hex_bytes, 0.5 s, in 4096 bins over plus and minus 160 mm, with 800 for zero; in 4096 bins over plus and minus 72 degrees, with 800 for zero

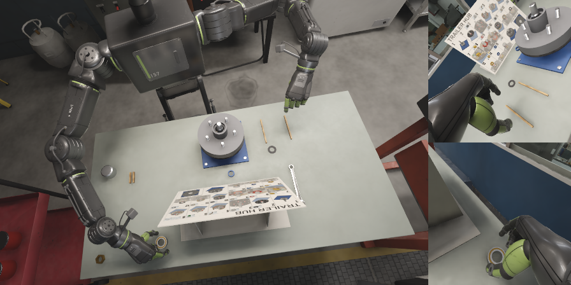R -296 865 -17, 28 94 19, 61 -3 -79, 41, tips 15 9 124, 15 85 125, 6 44 74, -10 40 67, -21 39 60. L 208 746 479, 1 100 0, 39 0 92, 35, tips 15 -12 124, 15 -81 125, 6 -43 74, -10 -41 66, -21 -39 60. Base. Camera 1761, -10 91 40, 99 11 0

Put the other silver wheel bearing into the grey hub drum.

7397CD9178008008009248008008008008008008008008008008008008008008008037FC801800800800A1D800800800800800800800800800800800800800800800800800800
